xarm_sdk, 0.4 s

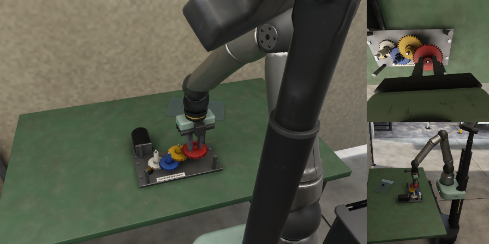R 408 107 79, 0 0 -100, 8 -100 0, 23. Base. Camera -287 332 750, 76 -20 -62, -26 -97 0
arm.set_servo_cartesian([408.1, 107.0, 79.3, 179.8, 0.1, 4.7])
arm.set_gripper_position(177)
base.move(0.0, 0.0, 0.0)

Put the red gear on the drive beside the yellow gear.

arm.set_servo_cartesian([409.0, 106.7, 69.7, 179.7, -0.1, 4.7])
arm.set_gripper_position(0)
